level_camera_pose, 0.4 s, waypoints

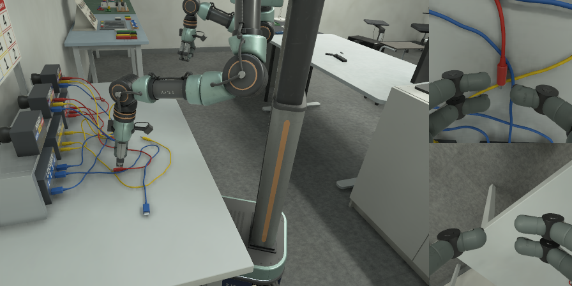R -106 412 1363, -8 100 1, -34 -2 -94, 24, tips 0 -21 129, 12 20 130, -12 20 131. L -262 538 740, -20 98 0, 21 4 -98, 17, tips 0 17 129, 12 -17 130, -12 -17 131. Base. Camera 580, 2 53 85, 100 -5 0
R473603591492600501466498406024t500500500i500500500m500500500 L434634435480598500521504402017t500500500i500500500m500500500 B500500500

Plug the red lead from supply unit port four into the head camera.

Rm500501500 L434641435494600499520500402010t500497499i500504500m500503499
